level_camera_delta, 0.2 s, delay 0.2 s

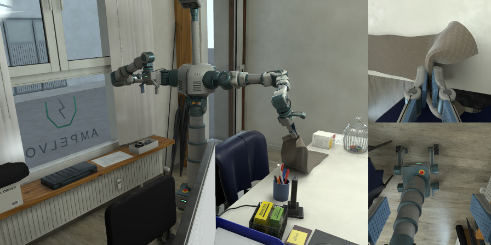R -224 365 1955, 0 100 0, -87 0 49, 96. L 567 551 1618, 45 88 14, -61 42 -67, 4. Base. Camera 1539, -1 27 96, 100 4 0

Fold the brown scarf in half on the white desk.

R500500500 L472566465494499503496 B500500500
